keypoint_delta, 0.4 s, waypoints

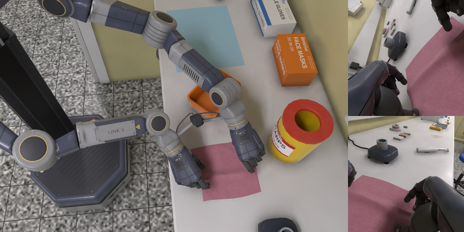R 87 877 281, 51 86 4, 21 -8 -97, 29, tips 15 16 124, 15 76 125, 6 44 74, -10 40 66, -21 39 59. L 222 874 330, 36 93 -7, -21 15 97, 33, tips 15 -14 125, 15 -81 125, 7 -43 75, -10 -41 66, -22 -39 59. Camera 900, -1 87 49, 100 1 0

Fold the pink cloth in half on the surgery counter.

R499499504500498505494505513t500501501i500500501m500500500r500500500l500500500 L508502470498494522492509533t500497500i500506500m500500500r500500500l501499500
